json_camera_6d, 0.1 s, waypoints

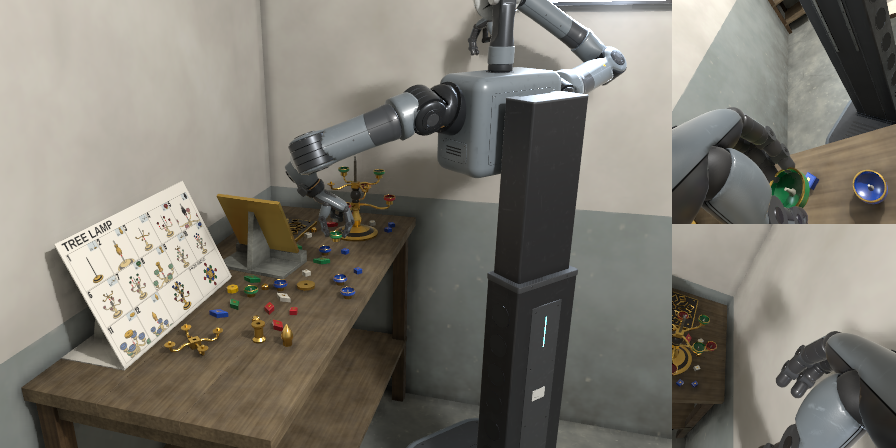R 477 -556 2019, 1 94 34, -63 -25 73, 58, tips 17 10 123, 27 84 124, 6 84 124, -13 40 66. L -1 25 1903, 0 94 33, -100 3 -7, 33, tips 17 -22 123, 26 -72 124, 6 -71 124, -13 -42 57. Base. Camera 810, -2 -94 -34
{"right": {"position": [0.477, -0.556, 2.019], "rotation": [-0.773, 0.220, -0.595, -0.634, -0.255, 0.730], "gripper": 0.058, "thumb": [0.017, 0.010, 0.123], "index": [0.027, 0.084, 0.124], "middle": [0.006, 0.084, 0.124], "ring": [-0.013, 0.040, 0.066]}, "left": {"position": [-0.001, 0.025, 1.903], "rotation": [0.074, 0.331, -0.941, -0.997, 0.029, -0.069], "gripper": 0.033, "thumb": [0.017, -0.022, 0.123], "index": [0.026, -0.072, 0.124], "middle": [0.006, -0.071, 0.124], "ring": [-0.013, -0.042, 0.057]}, "base": [0.000, 0.000, 0.000]}

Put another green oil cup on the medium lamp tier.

{"right": {"position": [0.477, -0.556, 2.019], "rotation": [-0.773, 0.219, -0.595, -0.634, -0.254, 0.730], "gripper": 0.057, "thumb": [0.017, 0.010, 0.123], "index": [0.027, 0.083, 0.124], "middle": [0.006, 0.084, 0.124], "ring": [-0.013, 0.040, 0.066]}, "left": {"position": [0.024, -0.026, 1.956], "rotation": [0.076, 0.337, -0.939, -0.997, 0.039, -0.066], "gripper": 0.019, "thumb": [0.018, -0.039, 0.119], "index": [0.025, -0.061, 0.122], "middle": [0.006, -0.063, 0.122], "ring": [-0.013, -0.041, 0.058]}, "base": [0.000, 0.000, -0.001]}
